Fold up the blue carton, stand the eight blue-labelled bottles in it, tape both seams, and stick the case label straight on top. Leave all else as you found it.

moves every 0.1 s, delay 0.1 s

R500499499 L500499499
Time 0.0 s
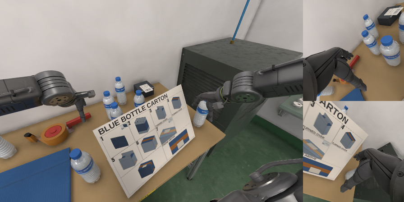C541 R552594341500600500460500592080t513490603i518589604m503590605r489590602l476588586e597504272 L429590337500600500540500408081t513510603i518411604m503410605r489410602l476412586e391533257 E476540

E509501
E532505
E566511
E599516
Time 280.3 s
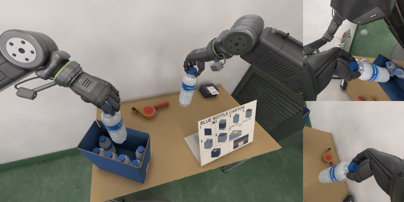C548 R539571352511597521427494569022t513521604i518556605m503556606r490549603l477552592e607554284 L467571305515597519409506541023t512479604i519444606m503443606r489450602l477448592e380555275 E501547

R500498497t501517495 L500498497t501484495
R501498497 L500498497
hold
Rt500518495i499489497m500492497 Lt501482495
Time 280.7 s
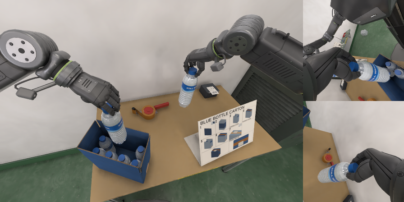C548 R539571351511597521427494569022t513521604i517556605m504556606r490549603l477552592e607554284 L467571305515597519409506542023t512479604i519444605m503443606r489450602l477448592e380555275 E501547

hold
hold
L503510503
L505523508
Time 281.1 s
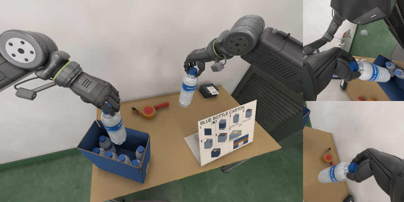C548 R539571351511597521427494569022t512521604i517556605m503556606r490549603l477552592e607554284 L467571305515597519409506542023t512479604i519444605m503443606r489450602l477448592e380555275 E501547

L505537510
L504545508
Rt500517495 L503549507
L503550507
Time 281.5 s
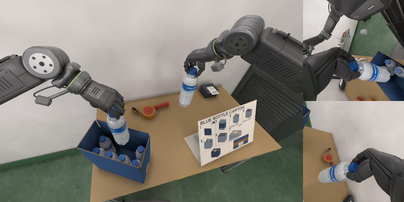C548 R539571351511597521427494569022t512521604i517556605m503556606r490549603l477552592e607554284 L468581308515597518409506542022t512479604i519444605m503443606r489450602l477448592e381559275 E501547

L502551507e504518501
L502552506e504517501
L501555504e503518499
L501557500e503519498
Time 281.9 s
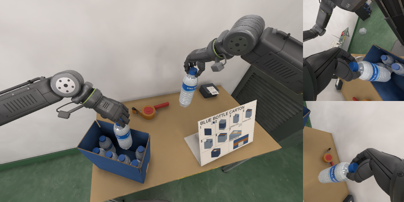C548 R539571351511597521427494569022t512521604i517556605m503556606r490549603l477552592e607554284 L469599311515597518409506541022t512479604i519444605m503443606r489450602l477448592e381565275 E501547

L500559498e503520497
L500560497e504520498
L499562496
L499563497
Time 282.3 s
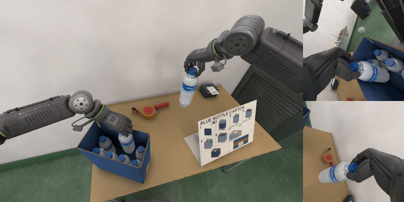C548 R539571351511597521427494569022t512521604i517556605m503556606r490549603l477552592e607554284 L469619311515597518409506542022t512479604i519444605m503443606r489450602l477448592e382572274 E501547

L499561497
L500556497
L500544497
L500532498
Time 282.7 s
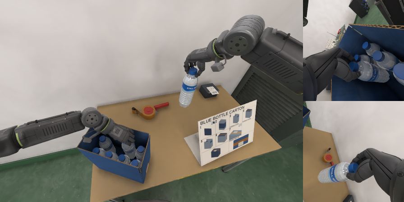C548 R539571351511597521427494569022t512521604i517556605m503556606r490549603l477552592e607554284 L469640311515597518409506542022t512479604i519444605m503443606r489450602l477448592e384580273 E501547

L500523498
L500518498
L500511498
hold
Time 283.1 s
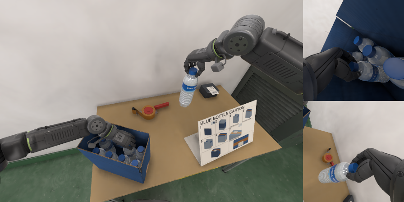C548 R539571351511597521427494569022t512521604i517556605m503556606r490549603l477552592e607554284 L469650311515597518409506542022t512479604i519444605m503443606r489450602l477448592e387585273 E501547

hold
hold
L500501498t501487496i499508498m501506497
Lt500495499i499503499m500502499
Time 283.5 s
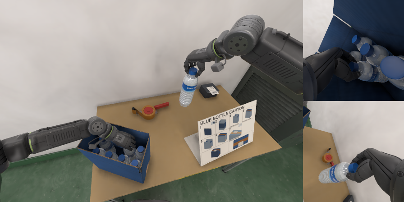C548 R539571351511597521427494569022t512521604i517556605m503556606r490549603l477552592e607554284 L469652311515597519409506542022t512479604i519444605m503443606r489450602l477448592e387585273 E501547

L500501499t500501500i500499500m500499500r500499500l500499500
Lt500501500i500498500m500499500r500498500l500498500
Lt500501500i500498500m500498500r500497500l500497500
Lt500502500i500498500m500498500r500497500l500497500
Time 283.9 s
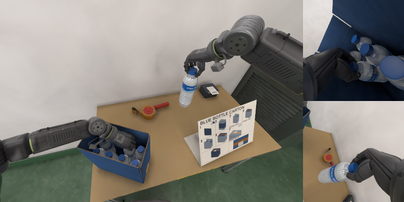C548 R539571351511597521427494569022t512521604i517556605m503556606r490549603l477552592e607554284 L469652311515597519409506542026t512481604i518442605m503442606r489449602l477447592e387586273 E501547

Rt500516495i500490497 L498495499t501505500i500494500m500494500r500493500l500493500
L496488499t501505500i500495500r500491500l500490500
L496478499t501503500m500497500r500491500l500491500
L497468499t500501500
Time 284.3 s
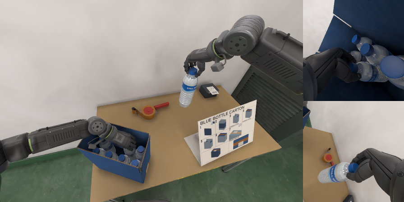C548 R539571351511597521427494569022t512521604i518556605m503556606r490549603l477552592e607554284 L469651311515597519409506541036t512485604i518437606m503437606r489442602l477439592e386585273 E501547

Rt500518495i499489497m501492496 L498459496t500499500i499500500e491480500
L498451493
L498444491
R498497497 L496439490499499500500
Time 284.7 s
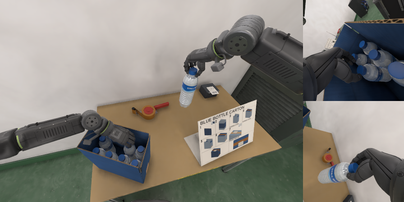C548 R539571351511597521427494569022t512521604i518556605m503556605r490549603l477552592e607554284 L468639311515597519409506542037t513485604i518436605m503436606r489436602l477434592e383579272 E501547

R491497494500498500500 L490435491498495500500
R481497489500496500500 L482436492498489500500
R464498481500493500500t502519495e489487510 L468449496497480499500
R449498474500490500500 L456464499495471499500
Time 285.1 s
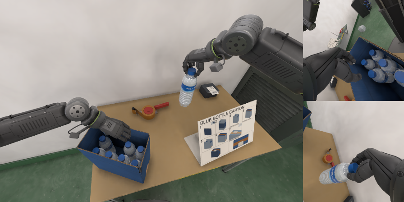C548 R537571350511597521426494567022t511521604i517556605m503556605r490549603l477552592e606554285 L465618308514597519407506537036t513485604i517436605m503436606r489436602l477434592e378570268 E501547

R439498468500488500500 L447477502494465498500
R434498466500487500500e473488523 L443481503494462498500
R434498466500487500500e468484524 L442483504494461499500
R435498467500487500500e465483524 L443483503494461499500
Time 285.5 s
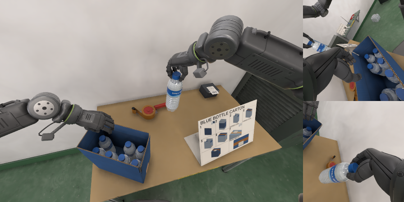C548 R519570342509597522419494558022t512521604i517556605m503556605r490549603l477552592e600549291 L450608309509598517400509501036t513485604i517436605m503436606r489436602l477434592e371560252 E501547

R436499467500487500500t501518495m501492497 L444483503494462499500
R436498467500487501500 L445483504495462499500
R436498467500487501500 L444483504495462499500
R436498466500487501500 L444483504495461499500e504485465
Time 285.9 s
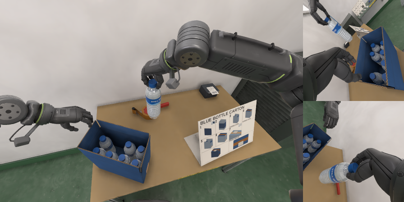C548 R497571332506597523411495545022t512521604i517556605m504556605r490549603l477552592e588545299 L431603311504599513410509458036t513485604i517436605m503436606r489436602l477434592e369550235 E501547

R436498466500487501500 L444483504494461499500
R436498466500487501500 L444483504494461499500
R437498467501487501500e443492511 L445483503494462500500
R439498468501487501500 L446483504495463500500
